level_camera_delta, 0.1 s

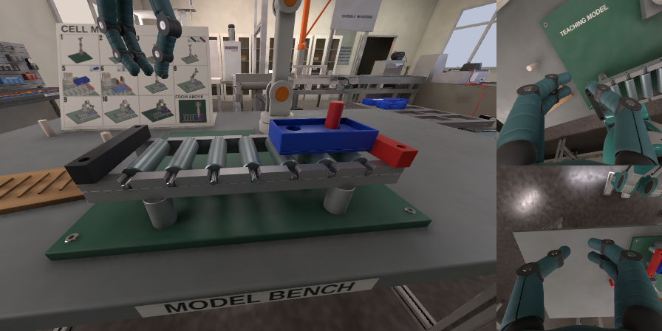R 409 -53 88, 0 100 0, -99 0 -11, 26, tips 0 -22 146, 12 21 147, -12 21 146. L -142 -8 279, -6 100 3, 91 6 -40, 24, tips 0 21 146, 12 -20 147, -12 -20 146. Base. Head 3 30. Camera 139, 0 50 87, 100 0 0

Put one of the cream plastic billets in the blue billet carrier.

R500500500500500500499t500500500i500500500m500500500 L447518516500500500501t500500500i500500499m500500500 B500500500 E500499
